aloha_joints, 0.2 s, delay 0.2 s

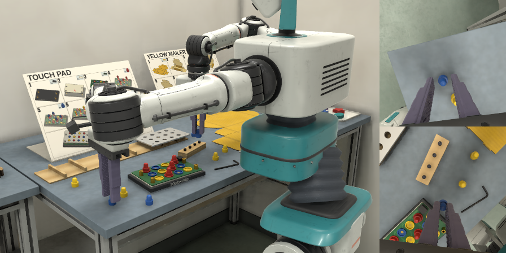R joints 102 13 -94 108 -80 85 -20, 346 8 932, 0 0 -100, -91 -42 0, 12. L joints 79 83 -87 123 85 -84 -63, 347 368 850, 0 0 -100, 97 -23 0, 34. Torso joints 327. Base. Camera -446 1027 1354, 60 -74 -30, -78 -63 0
[1.383, 1.449, -1.525, 2.147, 1.477, -1.464, -1.096, 0.26, 1.774, 0.227, -1.638, 1.893, -1.389, 1.492, -0.353, 0.09, 0.327, 0.000, 0.000, 0.000]

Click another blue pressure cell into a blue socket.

[1.381, 1.450, -1.526, 2.149, 1.474, -1.461, -1.095, 0.26, 1.782, 0.118, -1.669, 1.816, -1.386, 1.443, -0.056, 0.00, 0.326, 0.000, 0.000, 0.000]
